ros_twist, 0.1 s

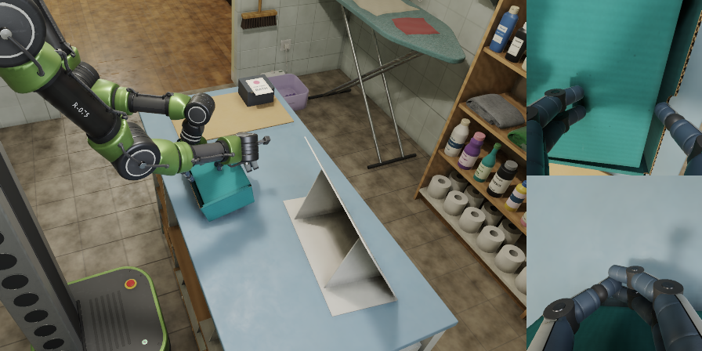R 617 14 69, 31 23 -92, 0 -97 -24, 0, tips 0 -1 143, 12 3 145, -12 2 145. L 463 8 98, 33 0 -94, -94 2 -33, 75, tips 0 53 146, 12 -40 147, -12 -38 147. Base. Camera 190 -946 1025, 32 65 -69, 92 -40 6

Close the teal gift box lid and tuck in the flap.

right_twist: {linear: {x: 0.000, y: 0.000, z: 0.000}, angular: {x: 0.00, y: 0.00, z: 0.00}}
right_gripper: {position: 0.000}
right_thumb: {thumb_x: 0.000, thumb_y: 0.000, thumb_z: 0.000}
right_index: {index_x: 0.000, index_y: 0.000, index_z: 0.000}
right_middle: {middle_x: 0.000, middle_y: 0.000, middle_z: 0.000}
left_twist: {linear: {x: 0.011, y: -0.007, z: 0.069}, angular: {x: 0.00, y: 0.00, z: 0.00}}
left_gripper: {position: 0.034}
left_thumb: {thumb_x: 0.000, thumb_y: -0.091, thumb_z: -0.024}
left_index: {index_x: 0.000, index_y: 0.052, index_z: -0.020}
left_middle: {middle_x: 0.000, middle_y: 0.061, middle_z: -0.020}
cmd_vel: {linear: {x: 0.000, y: 0.000}, angular: {z: 0.00}}
